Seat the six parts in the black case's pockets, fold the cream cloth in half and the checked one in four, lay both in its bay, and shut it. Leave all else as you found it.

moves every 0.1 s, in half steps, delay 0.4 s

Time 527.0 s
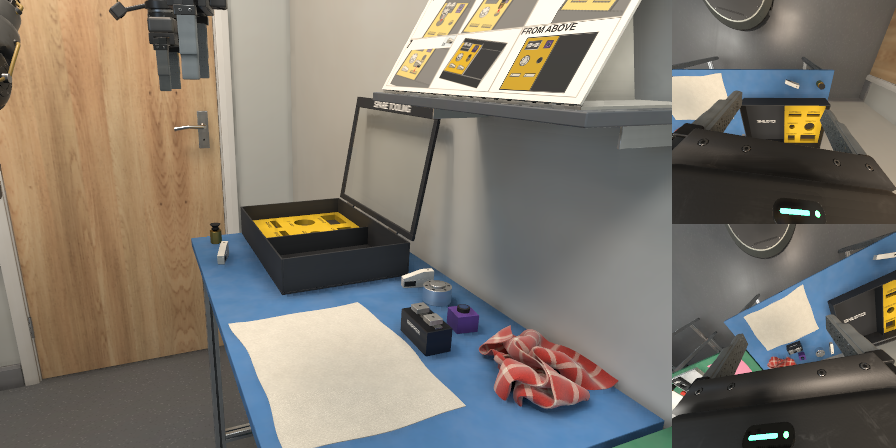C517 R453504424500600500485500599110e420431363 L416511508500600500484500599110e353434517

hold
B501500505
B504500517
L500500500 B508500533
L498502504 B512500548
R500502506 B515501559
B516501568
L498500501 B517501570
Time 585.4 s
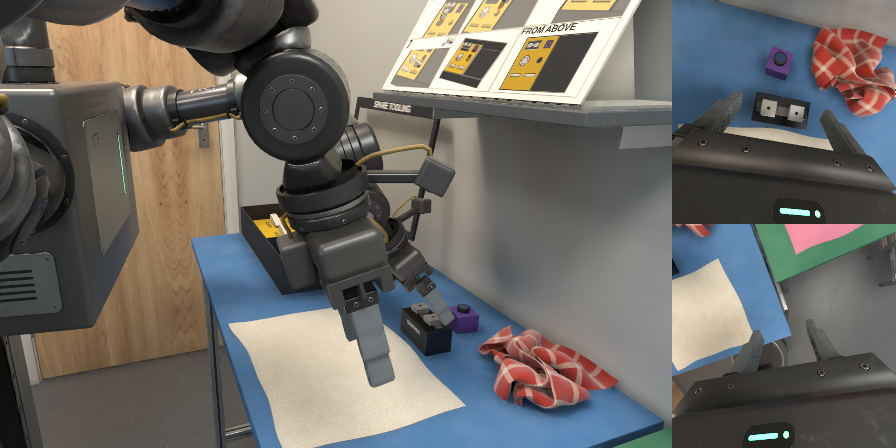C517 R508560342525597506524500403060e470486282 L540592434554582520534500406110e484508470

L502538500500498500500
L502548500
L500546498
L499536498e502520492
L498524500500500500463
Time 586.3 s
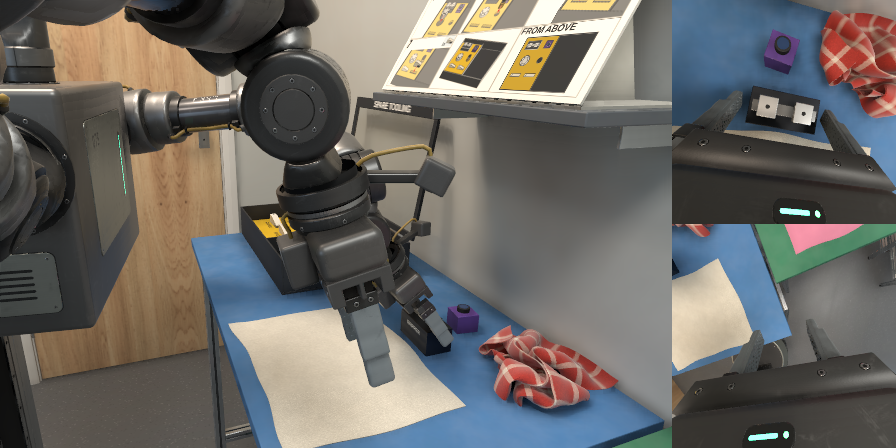C517 R508560342525597506524500403060e470486282 L540602434554582520534500406110e485515469

hold
hold
hold
hold
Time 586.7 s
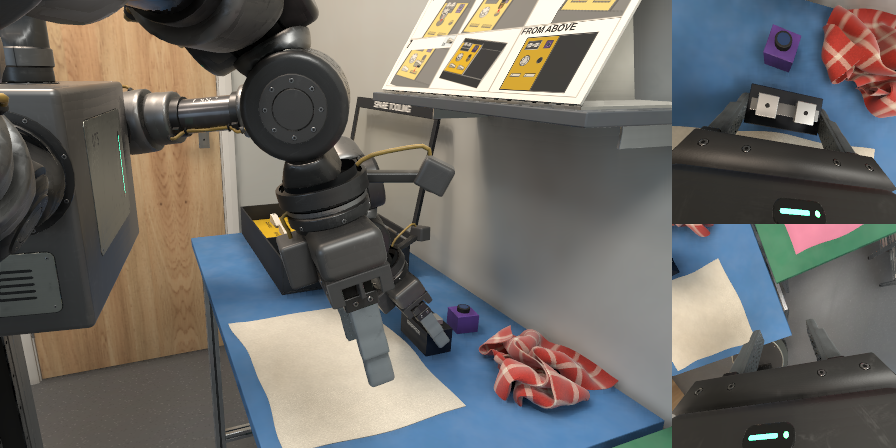C517 R508560342525597506524500403060e470486282 L540604434554582520534500406088e485516468

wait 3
L500498502
L497488503
L492472506
L478456522
L467446541
L462440571e487430569
L464440598e479420586
L466440617e471422604
L466442625e465440619
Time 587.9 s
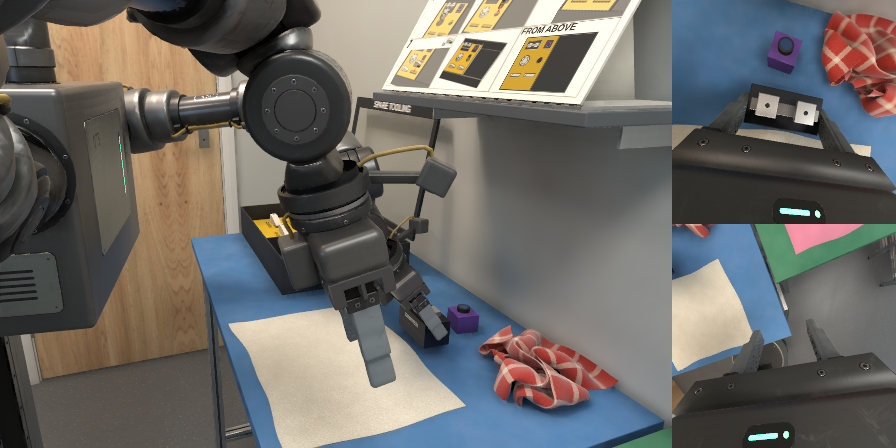C517 R509560342525597506524500403060e470486282 L539601435553582520534500406088e484512471

L469444628500498500500e456448623
L469448628e448456623
L469456630e441466624
L467464630e435478622
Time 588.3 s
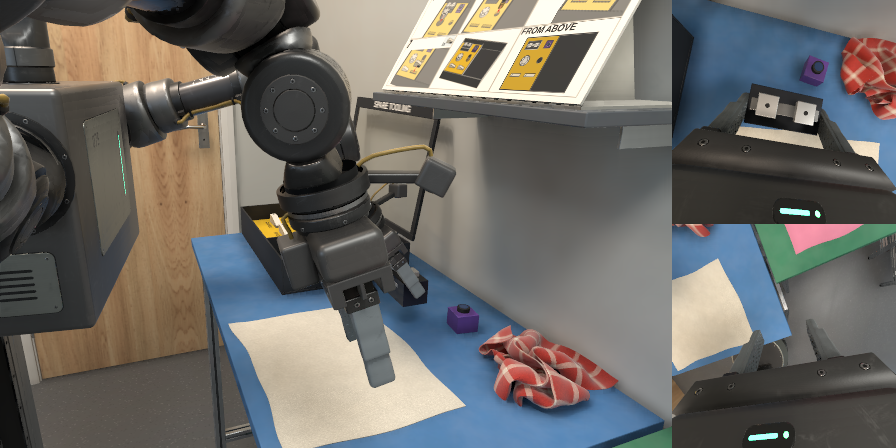C517 R508560342525597506524500403060e470486282 L531589453554582520534500406088e481498488

L466478632500498500500e429492623
L465490636e422516625
L465500638e414530625
L463506635e406534617
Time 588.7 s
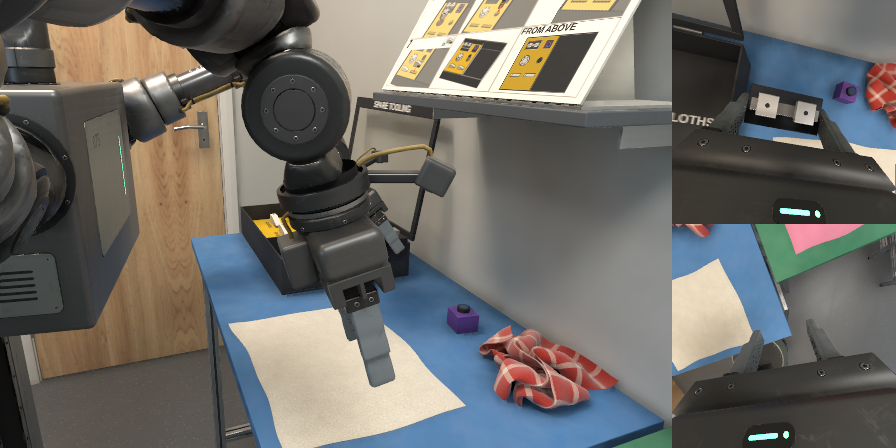C517 R508560342525597506524500403060e470486282 L525579478554582520535500406088e471490512

L464508633500498498500e400534606
L464508633e395538596
L464508633e391542585
L464510633500498500500e389544574
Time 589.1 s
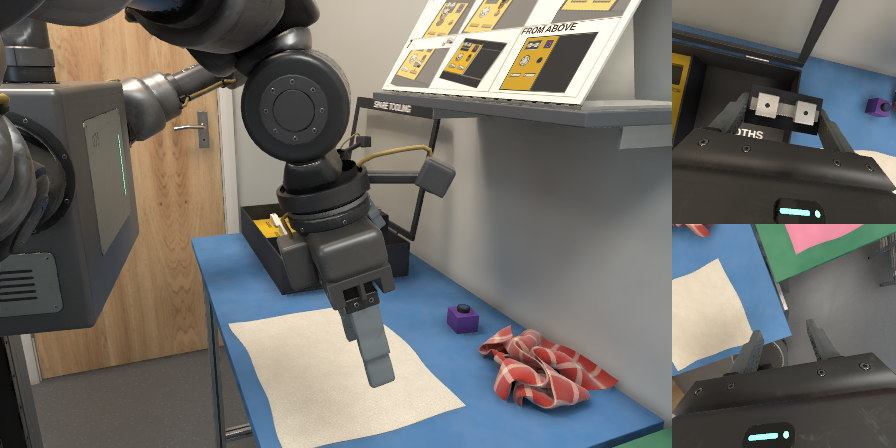C517 R508560342525597506524500403060e470486282 L519577505553582520535500407088e456492538

L464510633e390544562
L464512633e395544551
L462514631e404550541
L465516627
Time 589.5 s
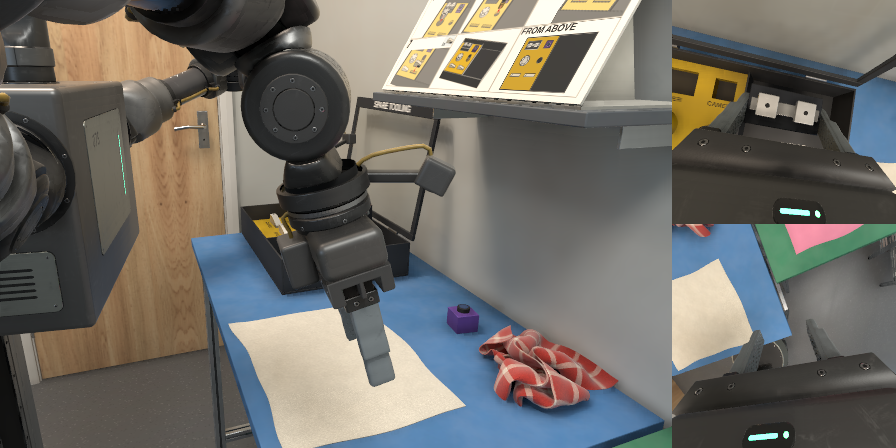C517 R508560342525597506524500403060e470486282 L512579531554582521536500407088e435499558

L469520612
L475524595
L482528568
L488528542
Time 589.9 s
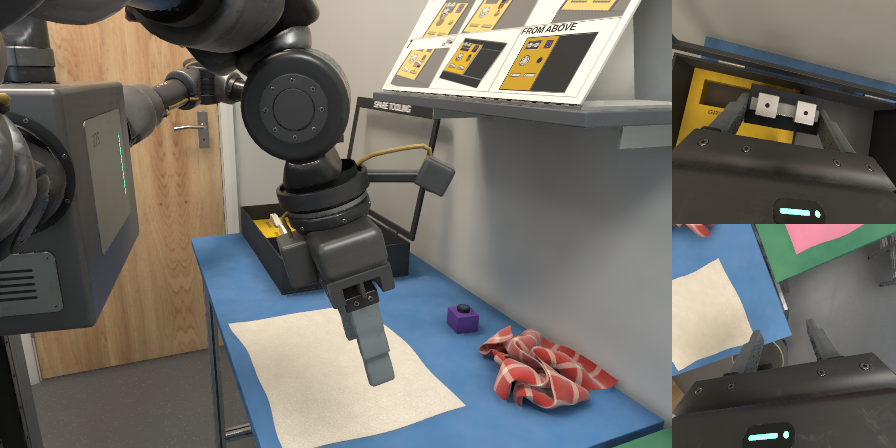C517 R508560342525597506524500403060e470486282 L505582558553582521537500407088e414509568

L491526519
L496520507
L498512500
hold
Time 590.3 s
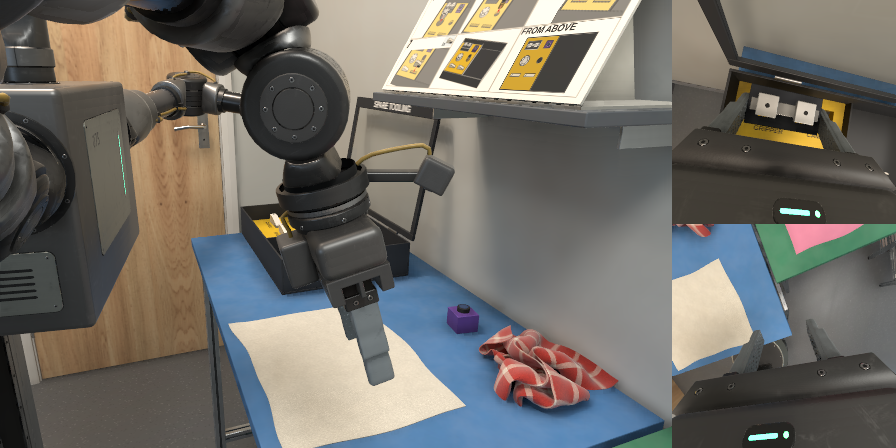C517 R508559342525597506524500403060e470486282 L500588578553582521537500407088e404516572

hold
hold
hold
hold
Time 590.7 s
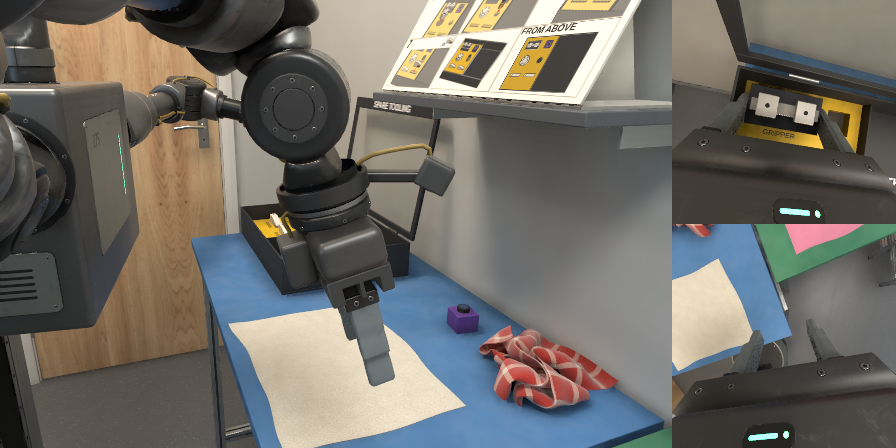C517 R508560342525597506524500403060e470486282 L499593581553582521537500407088e403518572

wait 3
L501496496
L501500494
L501504494500498498500
L499506496
L499506498
L500506500
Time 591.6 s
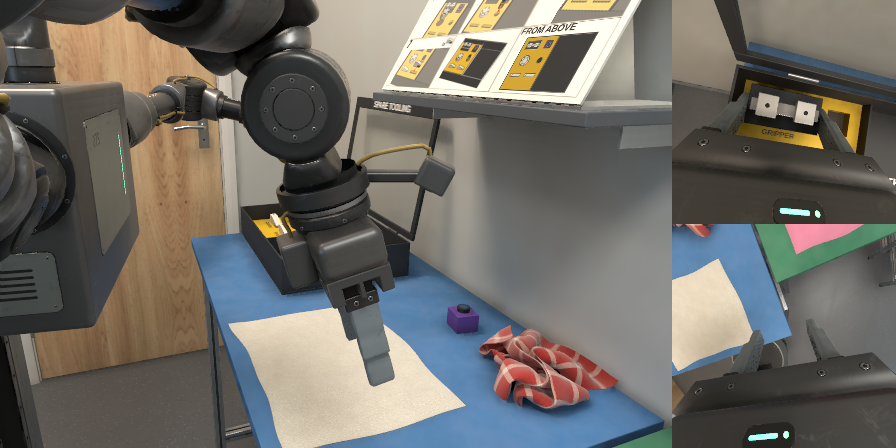C517 R508560342525597506524500403060e470486282 L499593580553582521537500407088e403518572

L500506500
L500508498
L500510498
L500508500
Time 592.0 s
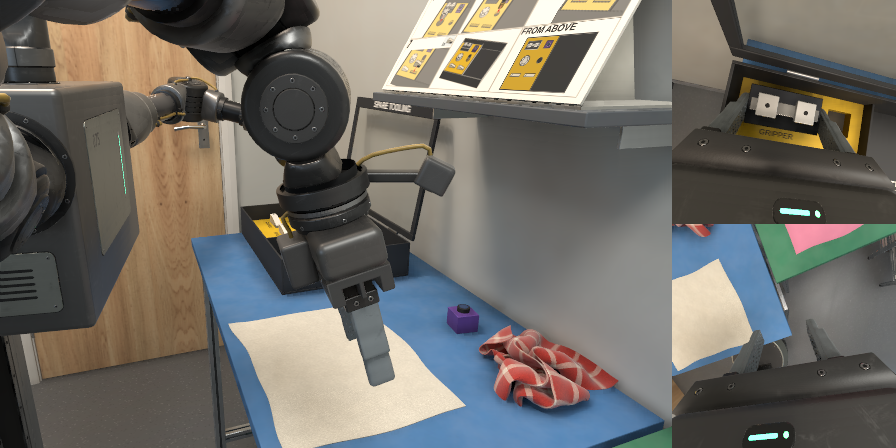C517 R508560342525597506524500403060e470486282 L499595580554582522538500407088e403519572

L500506500
L500506500
L500504498
hold
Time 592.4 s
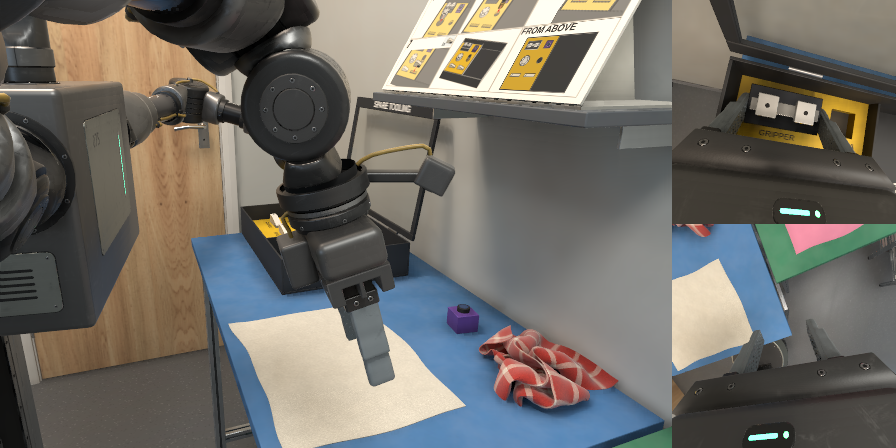C517 R508560342525597506524500403060e470486282 L499597580553582522538500407088e404520572

hold
L500502500500500500514
L500502500500500500506
hold
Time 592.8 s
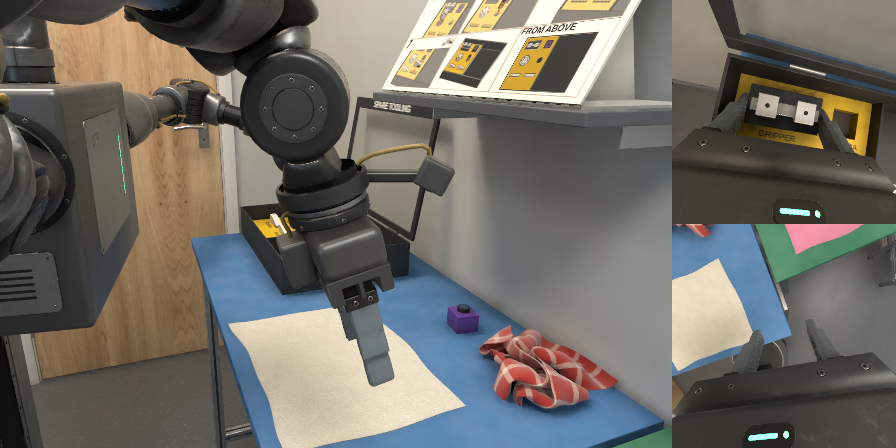C517 R508560342525597506524500403060e470486282 L499598580553582522538500407088e404520572

hold
hold
hold
hold
hold
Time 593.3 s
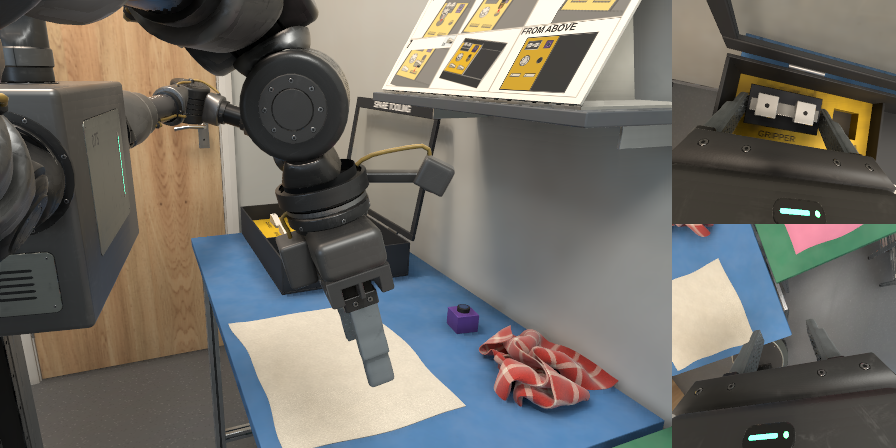C517 R508560342525597506524500403060e470486282 L500598579553582522538500407100e405520572

L500488500
L500470500
L501452496
L502440492
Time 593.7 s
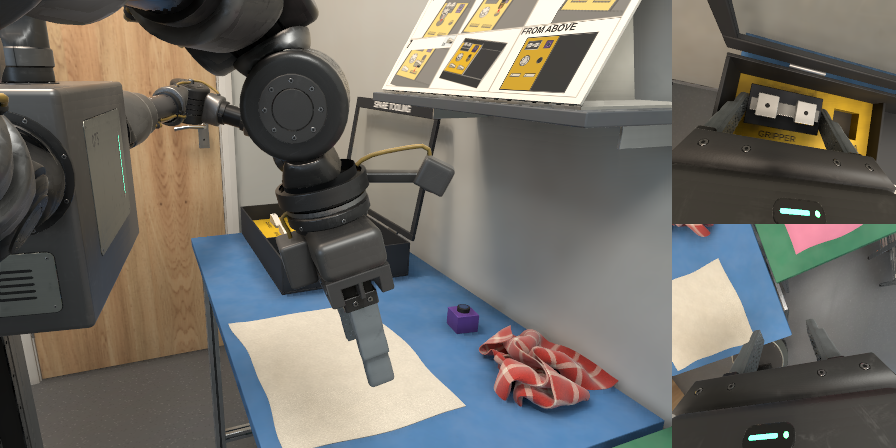C517 R508560342525597506524500403060e470486282 L499598580553582522538500407094e404520572

L504442483
L509448469
L517462447
L526472420500502500500
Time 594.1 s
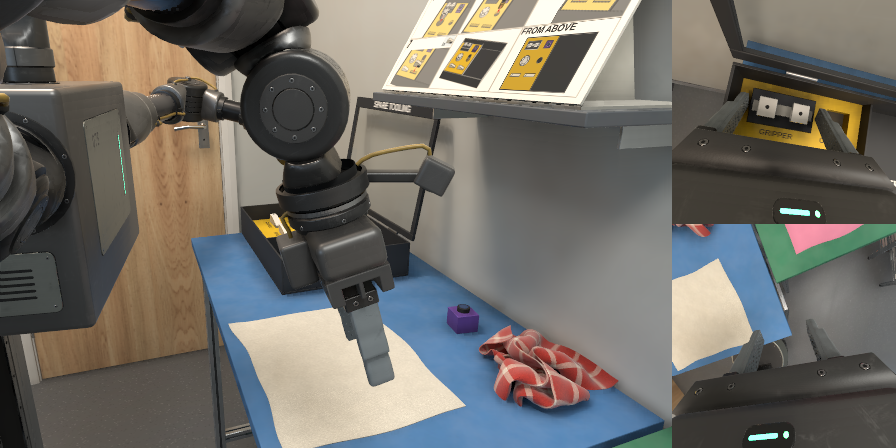C517 R508560342525597506524500403060e470486282 L500592579554582522538500407094e403519572

L532482393500502500476
L536490377500502500500
L540496370500504500500e597466466
L541500366e605462456
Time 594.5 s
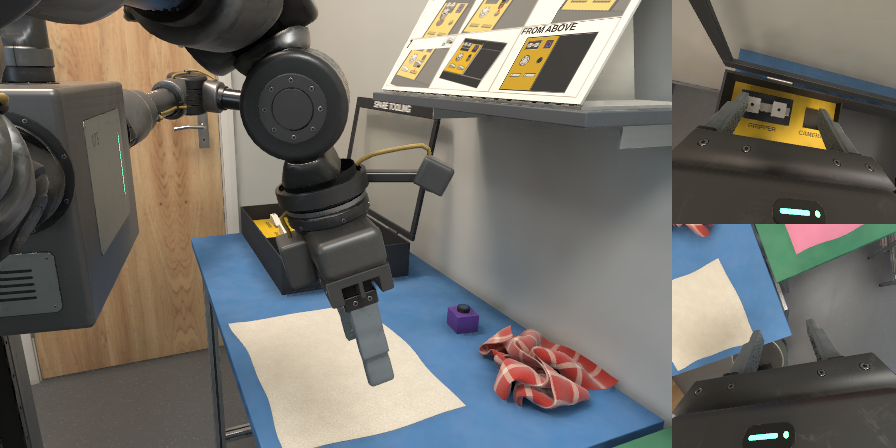C517 R508559342525597506524500403060e470486282 L502583571554582522538500407094e405515571

L541498366500506502500
L539498363
L538500367500506500500
L540500368e609472415
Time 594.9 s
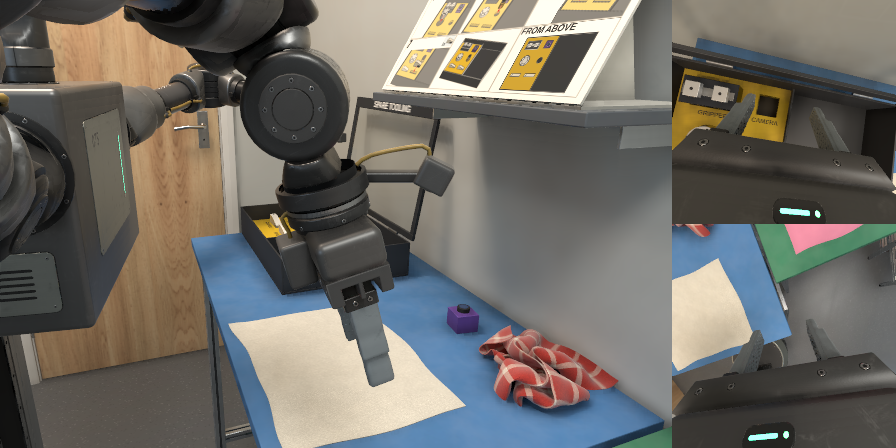C517 R508560342525597506524500403060e470486282 L508581550554581521536500407077e420510567

L538500367500504500500e605472404
L539498365500506502500e600472394
L539500365500506502500
L540504368500506500500
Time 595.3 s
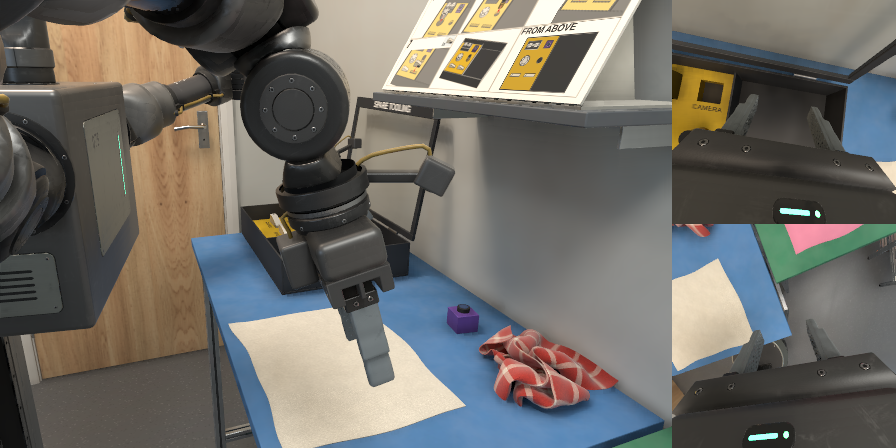C517 R508560342525597506524500403060e470486282 L516581524555581519533500406070e442503555

L541514374
L545524383500504500500
L553536389500504500500
L565542392e553536393
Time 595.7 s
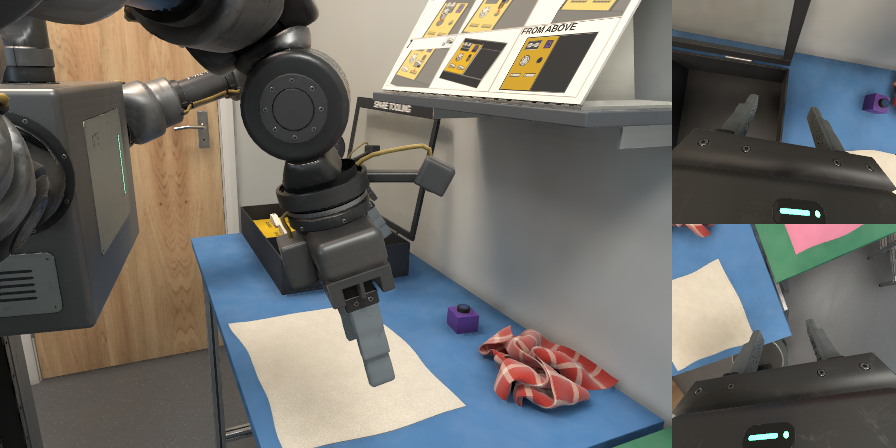C517 R508560342525597506524500403060e470486282 L525581494555582517529500404070e462498534

L576542399500504500500e544540393
L587536404e536542393
L586528418e525542405
L579522431499502498500e519538412
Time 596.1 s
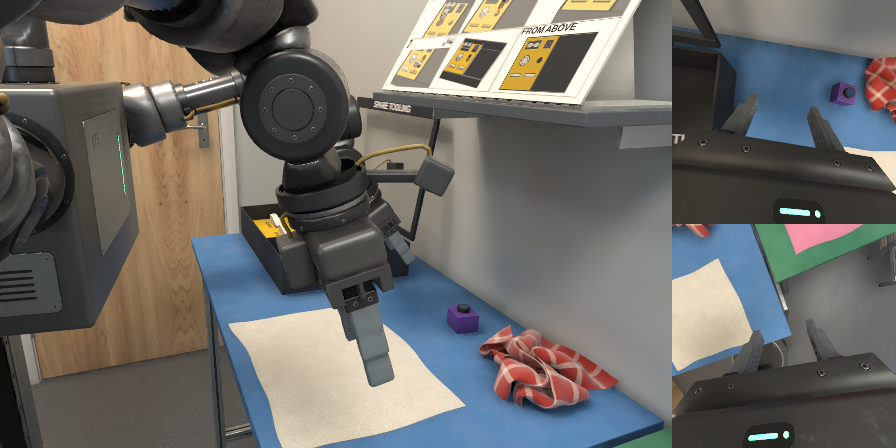C517 R508560342525597506524500403060e470486282 L534586470555582516527501404070e476502513

L560516449e510528432
L543510465
L527504480
hold
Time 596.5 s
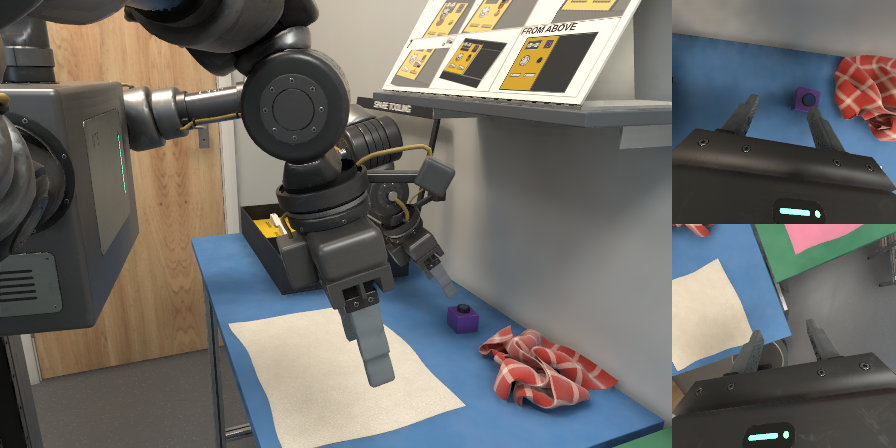C517 R508560342525597506524500403060e470486282 L551593452555582515526501403070e483510491

L504498501
hold
hold
L500500500
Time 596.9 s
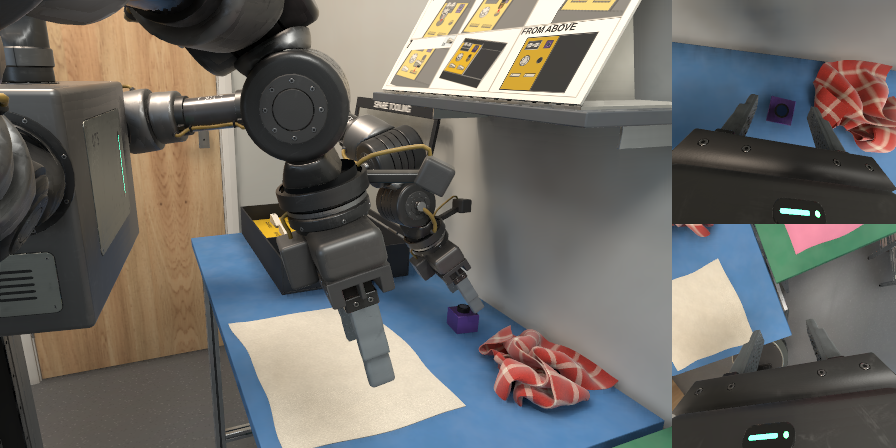C517 R508560342525597506524500403060e470486282 L558595445555582515525500403070e485515479

hold
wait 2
L500500502
L500502502
hold
